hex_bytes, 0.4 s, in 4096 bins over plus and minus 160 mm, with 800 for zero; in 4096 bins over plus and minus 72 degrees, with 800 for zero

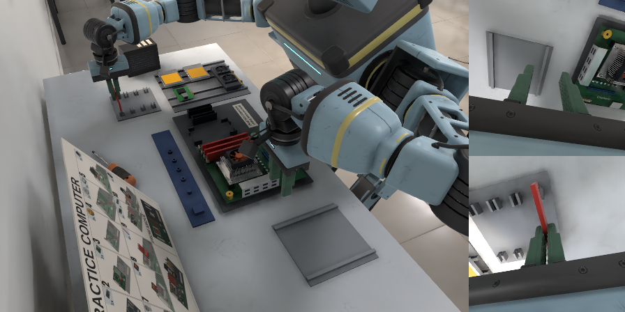R -388 681 1064, 0 100 0, -92 0 -40, 5. L 83 569 560, 0 100 1, -40 -1 91, 39. Base. Camera 732, -1 66 75, 100 2 0

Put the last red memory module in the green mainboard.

84F7D0788800800800F60800800800800800800A58800800800
